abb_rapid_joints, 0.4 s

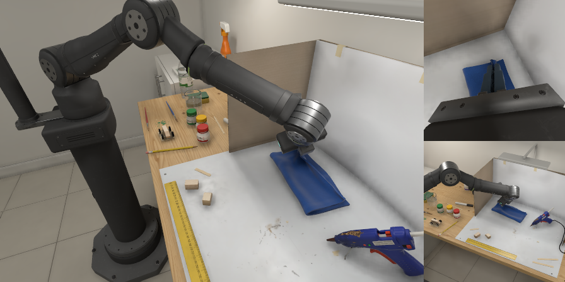R joints 48 76 36 42 80 38, 622 -443 54, 40 53 -75, 91 -23 33, 4. Camera 229 -895 472, 23 79 -57, 94 -33 -6
MoveAbsJ [47.6,76.0,36.0,41.7,80.3,37.8], vmax, fine, tool0;
g_MoveTo 3.5;

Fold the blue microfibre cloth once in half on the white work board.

MoveAbsJ [47.2,78.1,34.6,41.9,79.4,37.7], vmax, fine, tool0;
g_MoveTo 2.4;
